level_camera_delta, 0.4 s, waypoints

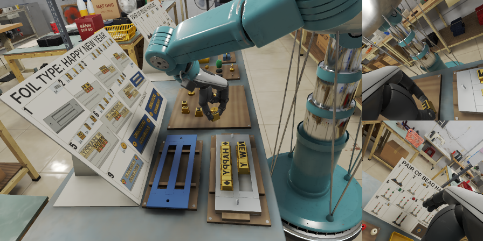R 79 60 954, 0 100 0, -92 0 38, 96, tips 15 -12 123, 21 106 124, 4 106 125. L 47 331 501, 0 100 0, -86 0 -51, 6, tips 15 -33 124, 16 -62 125, 7 -45 64. Base. Camera 379, -7 56 82, 99 13 0

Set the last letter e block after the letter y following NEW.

L504501493501487500494t501494499i501505499m500500500 B500500500
